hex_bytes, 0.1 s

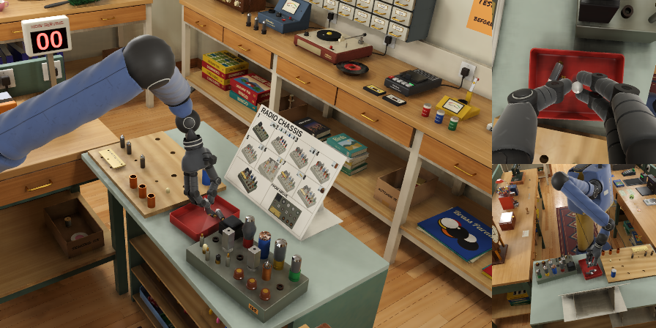R -58 1047 1437, 26 93 -26, -70 0 -71, 5, tips 0 -14 176, 15 13 178, -15 13 178. Base. Camera 1127, 3 53 85, 100 -6 0

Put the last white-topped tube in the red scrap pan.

7EF7F68307FE8A67FFFFF800800800800800800800800800800800800
